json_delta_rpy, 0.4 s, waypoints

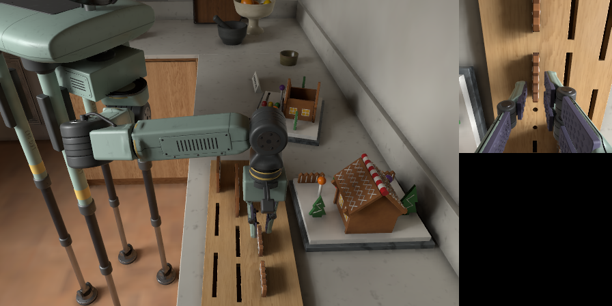R 741 -133 79, 0 0 -100, -85 -53 0, 21. Base. Camera 977 -648 682, -43 69 -59, 85 53 0

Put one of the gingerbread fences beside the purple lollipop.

{"arm": {"position": {"x": 0.2, "y": -1.1, "z": -35.9}, "rotation": {"roll": -0.1, "pitch": -0.1, "yaw": -0.4}}, "base": {"forward": 0.1, "left": 0.2, "turn_left": 0.0}}
